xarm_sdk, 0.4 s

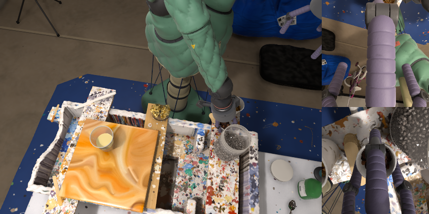R 496 -195 251, 30 17 -94, 82 -54 17, 49. L 492 -59 641, 0 0 -100, 0 -100 0, 102. Camera 618 -604 1075, -36 26 -89, 57 82 1
right.set_servo_cartesian([495.7, -194.5, 251.4, 170.0, -17.4, 59.6])
right.set_gripper_position(406)
left.set_servo_cartesian([491.7, -58.9, 640.9, -179.9, 0.1, 0.0])
left.set_gripper_position(850)

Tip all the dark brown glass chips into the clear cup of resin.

right.set_servo_cartesian([495.4, -194.5, 253.8, 169.9, -17.3, 59.7])
right.set_gripper_position(380)
left.set_servo_cartesian([491.7, -59.0, 640.9, -179.9, 0.1, 0.0])
